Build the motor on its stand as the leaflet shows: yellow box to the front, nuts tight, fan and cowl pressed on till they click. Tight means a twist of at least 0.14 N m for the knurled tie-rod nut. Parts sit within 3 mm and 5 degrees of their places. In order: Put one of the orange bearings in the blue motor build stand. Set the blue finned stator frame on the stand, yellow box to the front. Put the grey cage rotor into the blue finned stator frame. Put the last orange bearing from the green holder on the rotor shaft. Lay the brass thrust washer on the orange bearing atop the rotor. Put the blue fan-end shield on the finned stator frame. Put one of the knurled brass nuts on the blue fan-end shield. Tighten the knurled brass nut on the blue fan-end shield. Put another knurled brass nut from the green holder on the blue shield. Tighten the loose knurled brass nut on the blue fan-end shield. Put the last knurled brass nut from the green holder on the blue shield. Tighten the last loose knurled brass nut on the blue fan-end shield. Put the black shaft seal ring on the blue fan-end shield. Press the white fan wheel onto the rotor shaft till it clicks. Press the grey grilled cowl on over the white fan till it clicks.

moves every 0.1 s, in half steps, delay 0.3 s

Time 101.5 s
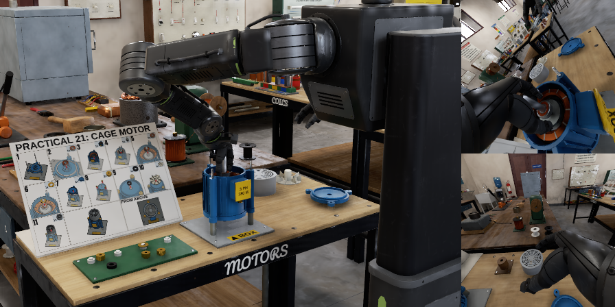C516 R554604687432572483476501597066t513500605i519579606m506579605r492534555l482533550e658551650 L494626638499599510464509407044t513489605i520432606m505433605r491466555l482468550e453547557

L489394488500494500500e484420477
L477412479500486498500
L459446466498472499500
L447474457497462497500
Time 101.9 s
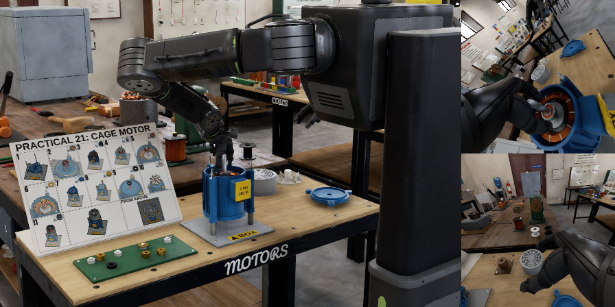C516 R554604687432572483476501597066t513500605i519579606m506579605r492534555l482533550e658551650 L493618638499599510464509407044t513489605i520432606m505433605r491466555l482468550e452539555

L435494449497454497500
L432504444497452497500
L430508445495452497500
L430508445495452497500e496506437
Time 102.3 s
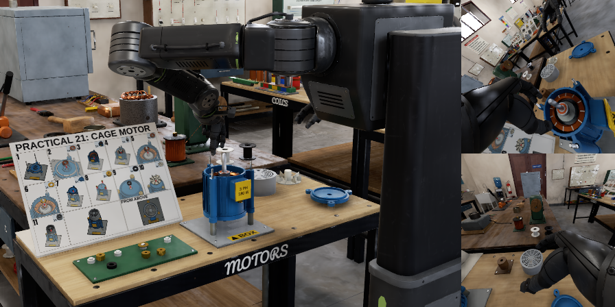C516 R554604687432572483476501597066t513500605i519579606m506579605r492534555l482533550e658551650 L487609633499600509480509402044t513489605i520432606m505433605r491466555l482468550e449537545

L430508445496452499500
L430508445498452499500
L430508445496452499500
L430508445495452497500
